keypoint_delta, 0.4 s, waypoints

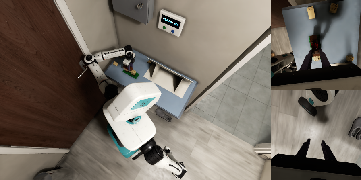R 258 1688 -13, 0 100 0, 42 0 91, 50. L -75 1169 732, 0 100 0, 53 0 85, 31. Base. Camera 2128, -2 92 40, 100 2 0

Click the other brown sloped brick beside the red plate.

R500500499500500502500500502 L500502500484500474516500526 B500500500
